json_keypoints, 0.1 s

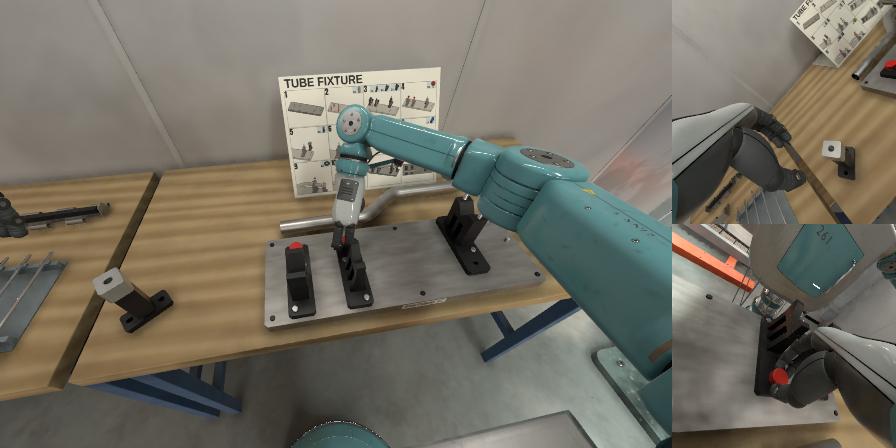R 486 -98 911, 0 -1 -100, -88 47 0, 19, tips 12 33 123, 22 67 125, 3 67 125. L 396 360 1098, 0 0 -100, -98 17 0, 47, tips 15 -16 125, 24 -77 126, 6 -78 125. Base. Camera 154 -13 1337, 66 -11 -75, -17 -99 0
{"right": {"points": [486.3, -96.2, 1031.1, 503.0, -106.9, 911.1, 468.7, -88.5, 911.0], "thumb": [12.2, 32.9, 123.4], "index": [22.4, 67.0, 124.8], "middle": [3.2, 66.5, 125.3]}, "left": {"points": [395.6, 360.4, 1218.1, 363.2, 365.9, 1097.9, 428.8, 354.3, 1098.2], "thumb": [15.0, -15.9, 124.5], "index": [23.8, -77.4, 125.7], "middle": [6.2, -77.6, 125.1]}, "base": [0.0, 0.0, 0.000]}

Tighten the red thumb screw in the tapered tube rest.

{"right": {"points": [486.2, -96.9, 1032.2, 496.9, -104.3, 912.3, 476.8, -90.9, 912.1], "thumb": [18.4, 59.6, 112.3], "index": [20.0, 47.2, 118.8], "middle": [4.1, 54.2, 120.8]}, "left": {"points": [395.9, 360.6, 1217.8, 363.2, 366.0, 1097.7, 429.4, 354.4, 1098.0], "thumb": [15.2, -15.1, 124.5], "middle": [6.2, -77.7, 125.1]}, "base": [0.0, -0.1, 0.000]}
